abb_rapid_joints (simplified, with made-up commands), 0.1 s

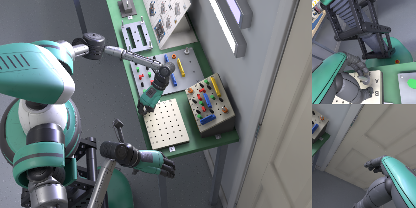R joints 102 84 -71 144 -99 87 -120, 350 -225 340, 0 0 -100, 100 0 0, 96, tips 15 -12 123, 21 106 124, 4 106 125, -13 107 122, -28 104 102. L joints 41 44 -50 88 90 -103 -112, 372 211 28, -1 -1 -100, 83 55 -1, 32, tips 16 -24 124, 24 -71 125, 7 -71 125, -10 -42 59, -22 -41 53. Torso joints 329. Base. Camera 336 -831 1652, 4 55 -84, 99 -14 -4
T_ROB_R: MoveAbsJ [101.7,83.5,-70.7,143.7,-98.8,87.3,-120.1], v10, fine, tool0;
T_ROB_R: g_MoveTo 96.0;
T_ROB_R: Set_thumb [14.9,-12.0,123.1];
T_ROB_R: Set_index [21.1,105.7,124.2];
T_ROB_R: Set_middle [3.9,106.2,125.3];
T_ROB_R: Set_ring [-12.5,106.7,121.6];
T_ROB_R: Set_little [-28.2,104.4,102.2];
T_ROB_L: MoveAbsJ [40.8,44.1,-49.8,88.1,90.1,-102.9,-111.6], v10, fine, tool0;
T_ROB_L: g_MoveTo 32.5;
T_ROB_L: Set_thumb [16.0,-23.8,124.1];
T_ROB_L: Set_index [23.5,-71.4,125.1];
T_ROB_L: Set_middle [6.5,-71.1,124.9];
T_ROB_L: Set_ring [-9.8,-41.6,58.6];
T_ROB_L: Set_little [-21.9,-41.2,53.2];
Set_torso [329.4];
Set_base [0.0,0.0,0.0];

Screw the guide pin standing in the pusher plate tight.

T_ROB_R: MoveAbsJ [101.7,83.5,-70.7,143.8,-98.8,87.4,-120.0], v10, fine, tool0;
T_ROB_R: Set_thumb [14.9,-11.9,123.1];
T_ROB_L: MoveAbsJ [37.8,46.6,-46.9,90.6,91.9,-98.2,-104.5], v150, fine, tool0;
T_ROB_L: g_MoveTo 34.1;
T_ROB_L: Set_thumb [15.6,-22.6,124.0];
T_ROB_L: Set_index [24.1,-72.2,125.7];
T_ROB_L: Set_middle [6.5,-71.9,125.5];
T_ROB_L: Set_ring [-9.8,-41.7,62.6];
T_ROB_L: Set_little [-20.8,-39.5,57.5];
Set_base [0.0,-0.1,0.0];
